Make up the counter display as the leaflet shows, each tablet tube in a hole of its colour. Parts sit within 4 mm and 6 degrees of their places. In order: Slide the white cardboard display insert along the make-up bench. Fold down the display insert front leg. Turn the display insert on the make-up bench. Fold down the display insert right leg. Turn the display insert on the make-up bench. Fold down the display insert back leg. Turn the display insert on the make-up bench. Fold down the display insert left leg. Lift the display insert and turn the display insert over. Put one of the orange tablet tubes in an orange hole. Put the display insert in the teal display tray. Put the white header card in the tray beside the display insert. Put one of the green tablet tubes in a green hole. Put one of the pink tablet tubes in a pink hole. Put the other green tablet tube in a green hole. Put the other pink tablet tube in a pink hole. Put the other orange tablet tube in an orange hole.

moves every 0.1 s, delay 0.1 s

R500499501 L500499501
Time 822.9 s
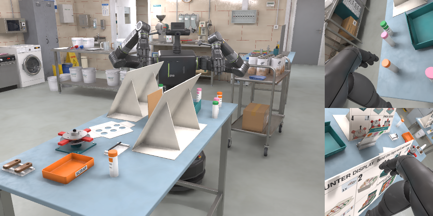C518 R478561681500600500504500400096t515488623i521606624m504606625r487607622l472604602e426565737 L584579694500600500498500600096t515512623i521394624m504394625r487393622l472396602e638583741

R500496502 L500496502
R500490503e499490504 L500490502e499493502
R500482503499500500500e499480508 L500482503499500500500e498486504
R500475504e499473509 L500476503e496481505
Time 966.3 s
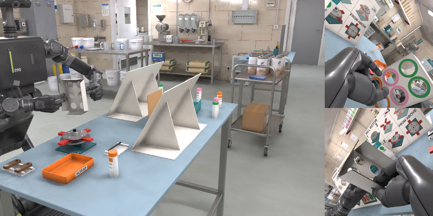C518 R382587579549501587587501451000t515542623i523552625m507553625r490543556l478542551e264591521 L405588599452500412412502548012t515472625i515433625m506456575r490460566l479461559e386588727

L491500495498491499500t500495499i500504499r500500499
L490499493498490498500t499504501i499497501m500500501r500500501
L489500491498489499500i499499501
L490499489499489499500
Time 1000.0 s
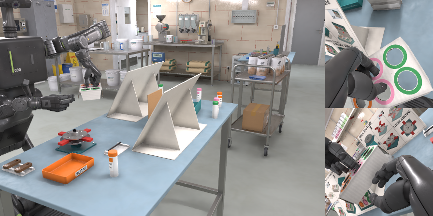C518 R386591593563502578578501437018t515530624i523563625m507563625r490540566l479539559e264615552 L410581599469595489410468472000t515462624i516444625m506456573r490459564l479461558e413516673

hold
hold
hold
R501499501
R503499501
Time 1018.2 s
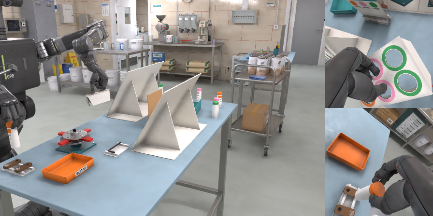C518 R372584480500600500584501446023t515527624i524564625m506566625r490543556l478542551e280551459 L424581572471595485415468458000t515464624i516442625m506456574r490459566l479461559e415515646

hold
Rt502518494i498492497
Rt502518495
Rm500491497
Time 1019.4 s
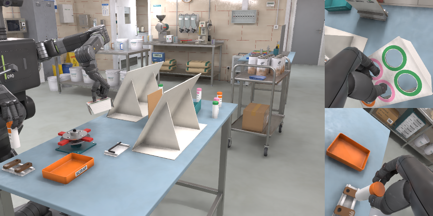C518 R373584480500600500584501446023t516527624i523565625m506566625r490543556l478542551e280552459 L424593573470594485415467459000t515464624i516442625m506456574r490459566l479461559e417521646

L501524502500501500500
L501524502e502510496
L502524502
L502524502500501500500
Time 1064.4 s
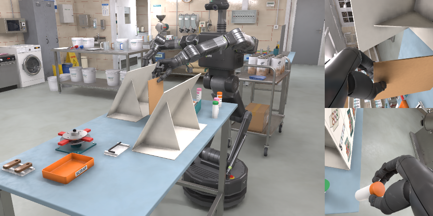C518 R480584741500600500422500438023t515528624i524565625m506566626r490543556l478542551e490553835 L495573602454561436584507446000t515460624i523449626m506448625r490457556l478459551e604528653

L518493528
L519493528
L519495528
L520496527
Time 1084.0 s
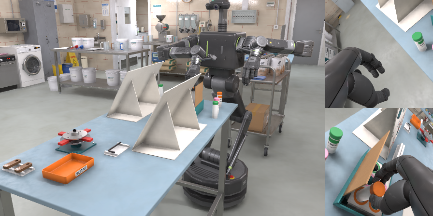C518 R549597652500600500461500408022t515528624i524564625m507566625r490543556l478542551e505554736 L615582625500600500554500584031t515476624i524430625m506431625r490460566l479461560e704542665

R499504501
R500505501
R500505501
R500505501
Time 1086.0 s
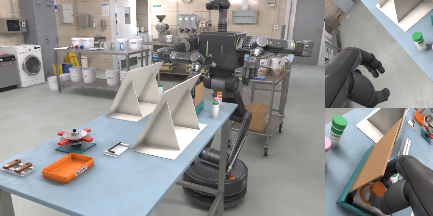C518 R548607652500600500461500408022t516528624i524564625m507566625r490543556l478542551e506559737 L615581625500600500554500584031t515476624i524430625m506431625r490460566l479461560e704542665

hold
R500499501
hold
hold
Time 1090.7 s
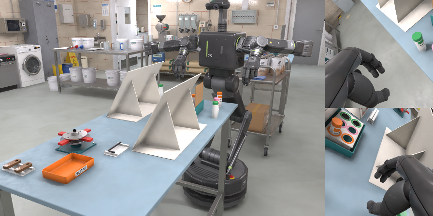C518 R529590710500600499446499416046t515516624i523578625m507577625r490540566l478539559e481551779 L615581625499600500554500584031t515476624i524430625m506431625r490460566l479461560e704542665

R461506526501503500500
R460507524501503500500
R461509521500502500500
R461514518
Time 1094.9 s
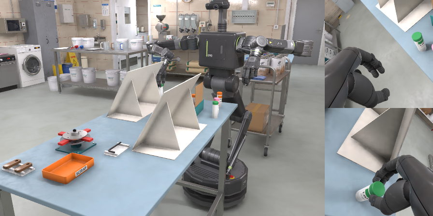C518 R499607725500600499443500418022t515528624i523565625m506566625r490540562l479540556e484553821 L615581625499600500554500584031t515476624i524430625m506431625r490460566l479461560e704542665

R502474499t501521493i499490497m500489496r500500497l500500498
R508464496t501518495i499491498m500490497l500500498
R518462491t501516496i498492498m500491497r500501497l500500498
R529468486t501515496i498493498l500501498
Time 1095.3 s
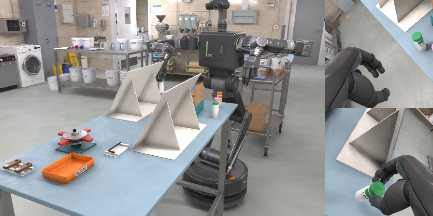C518 R501596724500600499443499418023t515527624i524565625m506566625r490540559l479540553e483551820 L615581625500600500554500584031t515476624i524430625m506431625r490460566l479461560e704542665

R536476482m500492497
R539481478t501514496i499494498r500501499e492495443
R539483475500499500500t501517495i499492498m500491497l500501499
R538485472500496500500t502522493i499489497m500489495r500501499
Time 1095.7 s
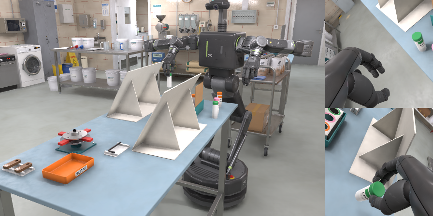C518 R516587717500600499443499418024t515527624i524565625m506566625r490541557l478541552e480549803 L615581625500600500554500584031t515476624i524430625m506431625r490460566l479461560e704542665

R536487470501493500500t502526491i498487496m499487494r499501499
R535488467501491500500m499486494
R533490464500491500500t502523493i498490497m499489496r499501499
R529491462499491500500t501518495i499492498m500491497
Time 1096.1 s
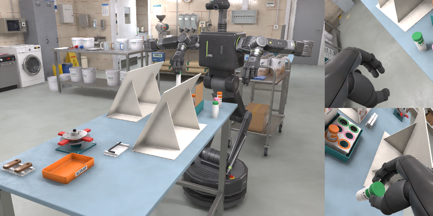C518 R530582704499600500451500413023t515527624i524565625m506566625r490542556l478542551e481547779 L615581625500600500554500584031t515476624i524430625m506431625r490460566l479461560e704543665

R522493459499491499500
R514495456500493499500r500501500
R507496453500495500500t501519494i498491497m500490496
R503497452t502521494i498490497m500489496
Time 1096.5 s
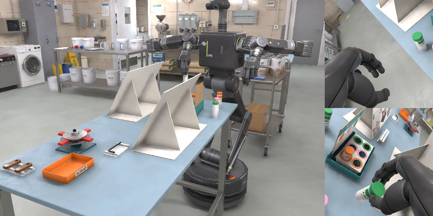C518 R539580686500600501461501408023t515527624i524565625m506566625r490543556l478542551e486545762 L615581625500600500554500584031t515476624i524430625m506431625r490460566l479461560e704543665

R501498452t502522493
R500498452
R500498452
R500498452
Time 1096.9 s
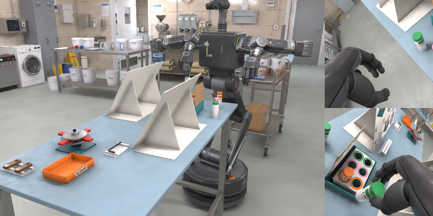C518 R540579667500600501462501408023t515528624i524565625m506566625r490543556l478542551e493544749 L615581625500600500554500584031t515476624i524430625m506431625r490460566l479461560e704542665

R500499451
R499500451
R497501452
R496503452
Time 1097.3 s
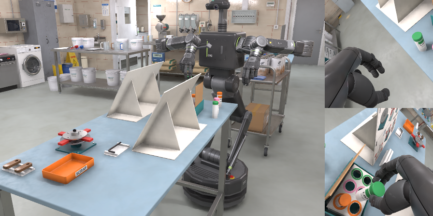C518 R540579647500600501462501407023t515528624i524565625m506566625r490543556l478542551e503543737 L615581625500600500554500584031t515476624i524430625m506431625r490460566l479461560e704542665

R495510456
R495519463e527501480
R496525475
R497525488
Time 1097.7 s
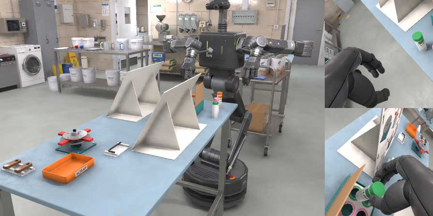C518 R539585630500600501462501407023t515528624i524565625m506566625r490543556l478542551e515543727 L615582624500600500554500584031t515476624i524430625m506431625r490460566l479461560e704543665

R498519498
R498510502t501518495i498491497m500491497
Rt500514496i498493498m500492497
hold
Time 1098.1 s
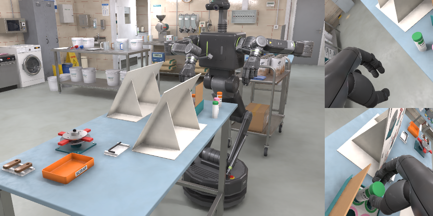C518 R538592628500600500462500408023t515527624i524565625m506566625r490543556l478542551e517546726 L615581625500600500554500584031t515476624i524430625m506431625r490460566l479461560e704543665

hold
Rt501516496
Ri499492498
R500498503t502517495m500491497
Ri499492497
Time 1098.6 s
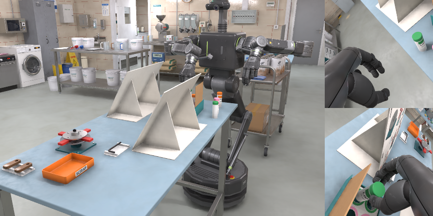C518 R538592628500600500462500408023t514527624i523565625m506566625r490543556l478542551e517546726 L615582624500600500554500584031t515476624i524430625m506431625r490460566l479461560e704543665

hold
hold
hold
R499500501t501519494i499491497m500490496
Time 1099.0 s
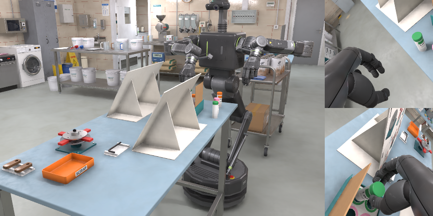C518 R538591628500600500462500408023t515527624i524565625m506566625r490543556l478542551e516546726 L615581625500600500554500584031t515476624i524430625m506431625r490460566l479461560e704543665

R499502501i499490497
R499504501
R499504501
R499504501
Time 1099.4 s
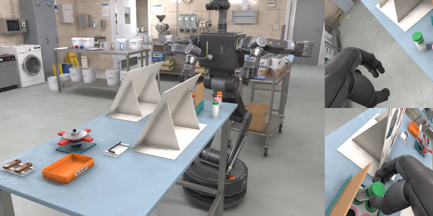C518 R538593628500600500462500408023t515527624i524565625m506566625r490543556l478542551e517546726 L615582625500600500554500584031t515476624i524430625m506431625r490460566l479461560e704543665

R500503501
R500503502
R500502502
R499501502
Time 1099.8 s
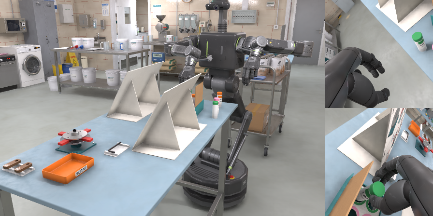C518 R538595628500600500462500408023t515527624i524564625m506566625r490543556l478542551e517547726 L615582624500600500554500584031t515476624i524430625m506431625r490460566l479461560e704543665

R500501501
R500502501
R500503501
R499503502
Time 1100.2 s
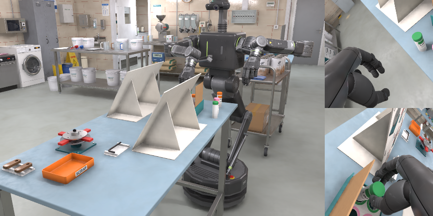C518 R538596628500600500462500408023t515527624i524564625m506566625r490543556l478542551e517548726 L615581625500600500554500584031t515476624i524430625m506431625r490460566l479461560e704543665

R500504502
R500504502
R500505502
R500505501
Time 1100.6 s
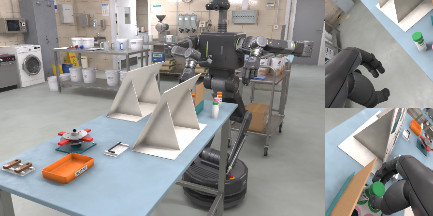C518 R538598628500600500462500408023t515527624i524564625m506566625r490543556l478542551e517549726 L615581625500600500554500584031t515476624i524430625m506431625r490460566l479461560e704543665

R500505501
R500504501
R500504502
R500505502
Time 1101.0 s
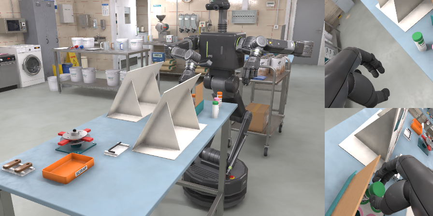C518 R538600628500600500462500408023t515527624i524564625m506566625r490543556l478542551e517550726 L615582624500600500554500584031t515476624i524430625m506431625r490460566l479461560e704543665

R500505502
R499505501
R500505501
R500505501
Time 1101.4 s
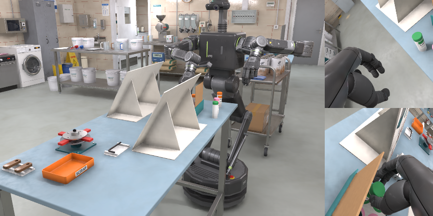C518 R538603628500600500462500408023t515527624i524564625m506566625r490543556l478542551e517552726 L615581625500600500554500584031t515476624i524430625m506431625r490460566l479461560e704543665

R500504502
R500503502
R500502502
R500501501
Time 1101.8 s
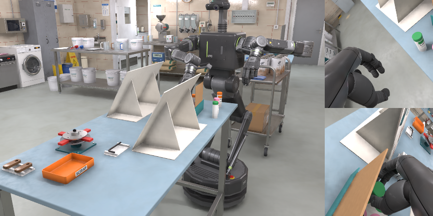C518 R538605628500600500462500408023t515527624i524564625m506566625r490543556l478542551e517553726 L615582624500600500554500584031t515476624i524430625m506431625r490460566l479461560e704543665

R500501501
R500501501
R500501501
hold
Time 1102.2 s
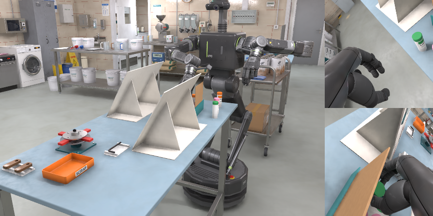C518 R538606628500600500462500408023t515527624i524564625m506566625r490543556l478542551e517553726 L615582625500600500554500584031t515476624i524430625m506431625r490460566l479461560e704543665

R500500502
R500500502
hold
R500500501
hold
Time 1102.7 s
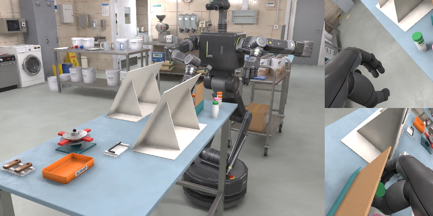C518 R538607628500600500462500408023t515527624i524564625m506566625r490543556l478542551e518554726 L615581625500600500554500584031t515476624i524430625m506431625r490460566l479461560e704543665

Rt502519494i497490497m501490496
Rt503522493i497488497m501489496
Rt501512497i499494498m500494498
Rt499500500i501500500m499500500
Rt500499500i501501500m499501500
Rt500499500i500502500m500502500
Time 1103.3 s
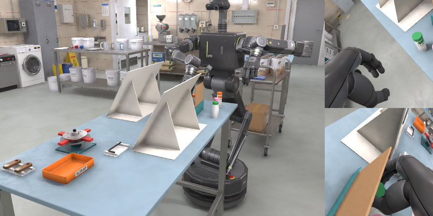C518 R538607628500600500462500408025t515526624i524565625m506567625r490543556l478542551e518554726 L615581625500600500554500584031t515476624i524430625m506431625r490460566l479461560e704543665

Rt500499500i500502500m500502500
Rt500498500i500503500m500503500
Rt500491500i500509500m500509500r500498503l500499503
Ri500509500r500499503
Ri499507500r500498507l501498506
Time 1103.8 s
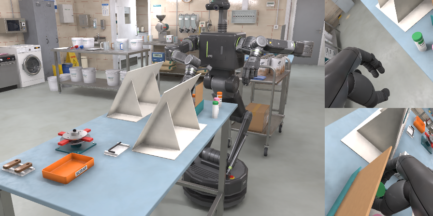C518 R538607628500600500462500408033t515523624i524570625m506571625r490543556l478542551e518554726 L615582625500600500554500584031t515476624i524430625m506431625r490460566l479461560e704543665

Rr500500504l501499503
Rl500500503
Rr500500502l500500502
R500496502
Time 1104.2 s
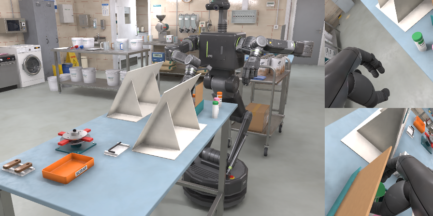C518 R538607628500600500462500408046t515516624i524576625m506577625r490542562l478540556e518554726 L615581625500600500554500584031t515476624i524430625m506431625r490460566l479461560e704543665

R500492502i500501500r500500502
R500485502r500500502l500500501
R500479502
R500477502r500499501
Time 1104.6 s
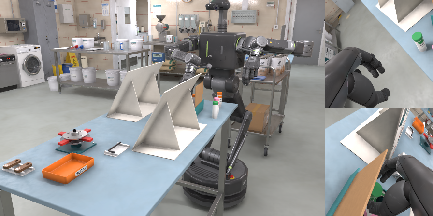C518 R538603628500600500462500408046t515516624i524577625m506577625r490541565l478540558e517552726 L615582625500600500554500584031t515476624i524430625m506431625r490460566l479461560e704543665

R500481502r500499501
R500487502l501499501
hold
hold
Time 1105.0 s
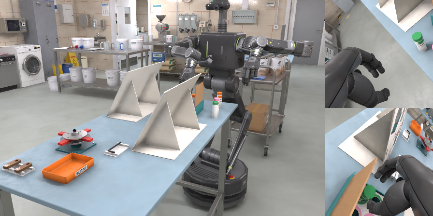C518 R538597628500600500462500408046t515516624i524577625m506577625r490540566l478539559e517548726 L615581625500600500554500584031t515476624i524430625m506431625r490460566l479461560e704543665

hold
R502494508
R504489517
R508488529500501500500
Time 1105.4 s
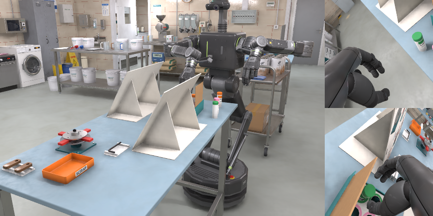C518 R539596630500600500462500408046t515516624i524577625m506577625r490540566l479539560e516548727 L615582624500600500554500584031t515476624i524430625m506431625r490460566l479461560e704543665

R512490538
R514494544e478500518
R515497546
R516499546
